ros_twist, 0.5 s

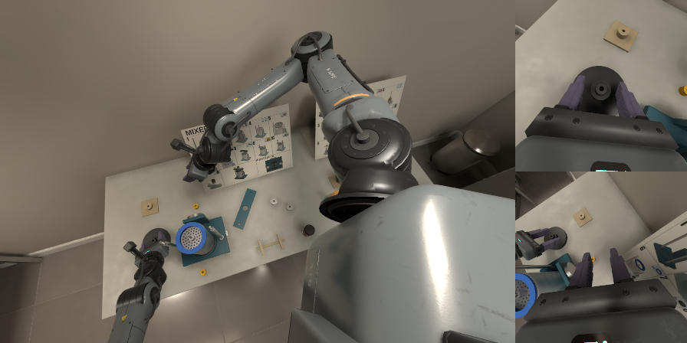R 471 -299 224, 58 8 -81, 13 -99 0, 34. L 590 -67 35, 54 -45 -71, -64 -77 0, 58. Camera 174 -61 849, 10 -43 -90, -97 -22 0

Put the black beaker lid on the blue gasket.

right_twist: {linear: {x: 0.000, y: 0.000, z: 0.000}, angular: {x: 0.00, y: 0.00, z: 0.00}}
right_gripper: {position: 0.034}
left_twist: {linear: {x: 0.000, y: 0.000, z: 0.000}, angular: {x: 0.00, y: 0.00, z: 0.00}}
left_gripper: {position: 0.013}
